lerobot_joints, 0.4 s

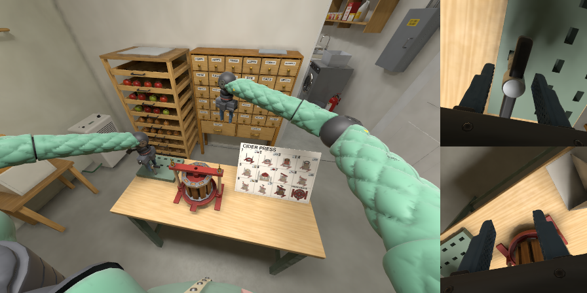R joints 81 12 -77 77 -102 98 85, 869 111 353, 0 0 -100, -38 -93 0, 45. L joints 79 74 -106 105 79 -65 -56, 653 530 108, 0 -1 -100, 100 -2 0, 45. Torso joints 837. Camera 148 21 803, 73 12 -67, 17 -99 0
{"right_j1.pos": 80.5, "right_j2.pos": 12.1, "right_j3.pos": -77.3, "right_j4.pos": 77.3, "right_j5.pos": -102.0, "right_j6.pos": 97.9, "right_j7.pos": 85.3, "right_grip.pos": 41, "left_j1.pos": 79.0, "left_j2.pos": 73.6, "left_j3.pos": -106.3, "left_j4.pos": 105.3, "left_j5.pos": 78.9, "left_j6.pos": -64.6, "left_j7.pos": -56.5, "left_grip.pos": 41, "t1.pos": 837.5}

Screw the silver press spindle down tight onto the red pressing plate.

{"right_j1.pos": 80.5, "right_j2.pos": 12.1, "right_j3.pos": -77.3, "right_j4.pos": 77.2, "right_j5.pos": -102.0, "right_j6.pos": 97.9, "right_j7.pos": 85.3, "right_grip.pos": 41, "left_j1.pos": 79.0, "left_j2.pos": 73.6, "left_j3.pos": -106.3, "left_j4.pos": 105.4, "left_j5.pos": 78.6, "left_j6.pos": -64.6, "left_j7.pos": -56.2, "left_grip.pos": 1, "t1.pos": 837.5}
